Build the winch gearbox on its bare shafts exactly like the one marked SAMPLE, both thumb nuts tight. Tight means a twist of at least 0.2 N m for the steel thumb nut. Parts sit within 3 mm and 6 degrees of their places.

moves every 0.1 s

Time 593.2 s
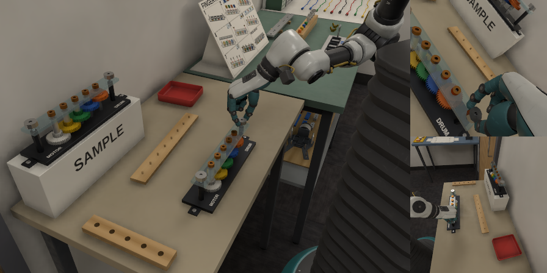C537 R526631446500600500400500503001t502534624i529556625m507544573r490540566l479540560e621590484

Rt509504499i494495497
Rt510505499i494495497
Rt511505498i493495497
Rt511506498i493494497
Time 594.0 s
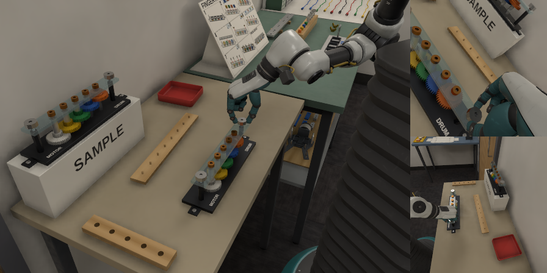C537 R526631446500600500400500503011t515527624i515563626m507544573r490540566l479540560e621590484

Rt502495500i499505500
Rt500495500
Rt494497500i505503500
Rt487502500i512499500
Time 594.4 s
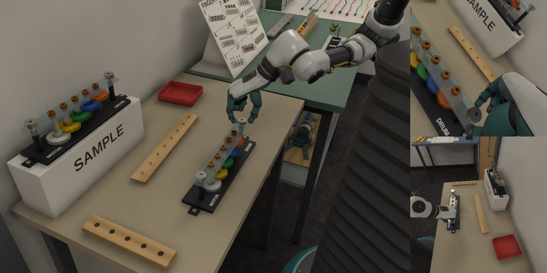C537 R526631446500600500400500503018t515523624i516567625m507544573r490540566l479540560e621590484

Rt484507500i516494500
Rt487509500i512492500
Rt495509500i504491500
Rt504510499i497490498
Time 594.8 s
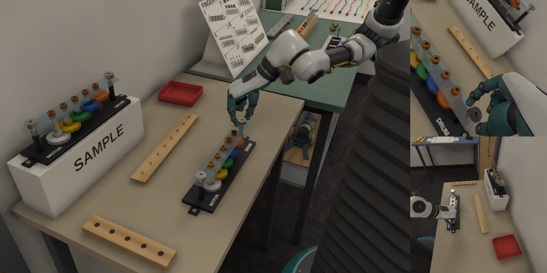C537 R526631446500600500400500503004t499532625i531559626m507544573r490540566l479540560e621590484

Rt508511499i493489497
Rt509506500i495493498
Ri495494498
Rt509504500i495494498
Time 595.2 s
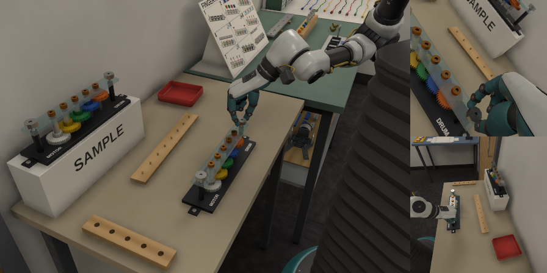C537 R526631446500600500400500503002t502533625i528557626m507544573r490540566l479540560e621590484

Rt510504499i494494497
Rt511505498i494494497
Rt511506498i493494497
Rt511507498i494493497
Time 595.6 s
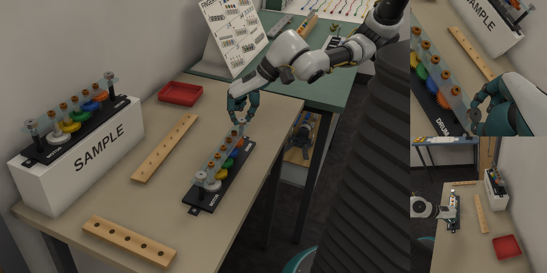C537 R526631446500600500400500503007t508530625i522561626m507544573r490540566l479540560e621589484

Rt510508497i494492497
Rt509509497
Rt504498500i497501500
Rt503496500i499504500
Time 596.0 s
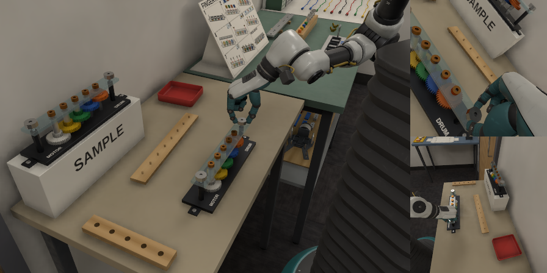C537 R526631446500600500400500503011t515527625i515563626m507544573r490540566l479540560e621590484

Rt501495500i499505500
Rt497496500i503504500
Rt490499500i509501500
Rt484504500i514496500
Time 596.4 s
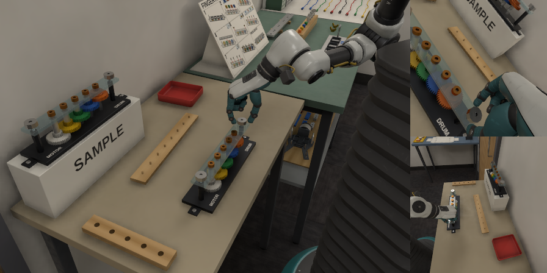C537 R526631446500600500400500503017t510523625i521567626m507544573r490540566l479540560e621590484

Rt484508500i514492500
Rt491509500i508491500
Rt501510500i500491499
Rt508511499i495489497
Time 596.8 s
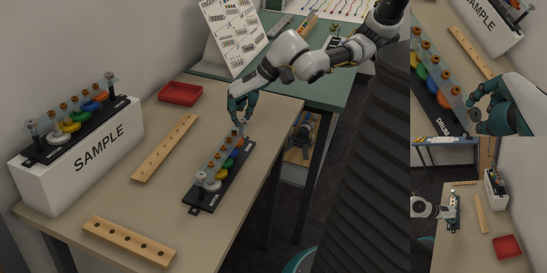C537 R526631446500600500400500503002t500533625i530557626m507544573r490540566l479540560e621590484

Rt509510499i494490497
Rt509505500i495493498
Rt509504499i495494497
Rt510504499i494494497
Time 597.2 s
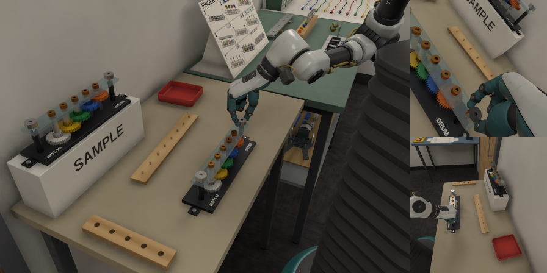C537 R526631446500600500400500503003t503533625i528558626m507544573r490540566l479540560e621590484

Rt510505498i493495497
Rt511505498i492494497
Rt512506498i493494497
Rt512508498i494492497
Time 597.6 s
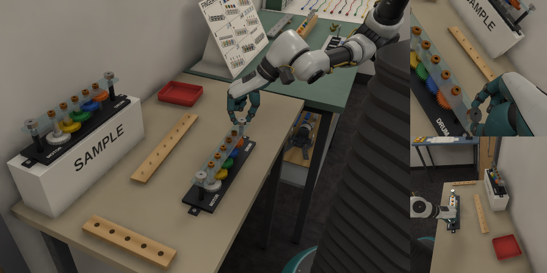C537 R526631446500600500400500503010t509528624i520562626m507544573r490540566l479540560e621590484

Ri496491497
Rt508510497
Rt503497500i498502500
Rt502495500i499505500
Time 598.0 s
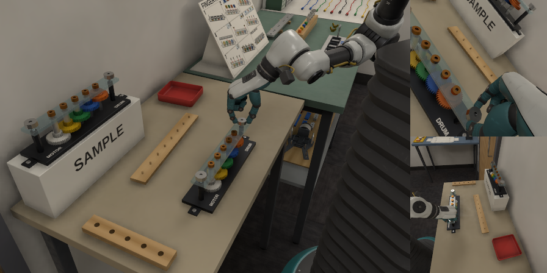C537 R526631446500600500400500503012t516526625i515564626m507544573r490540566l479540560e621590484

Rt499495500i500505500
Rt493498500i507502500
Rt486502500i513498500
Rt483507500i515493500
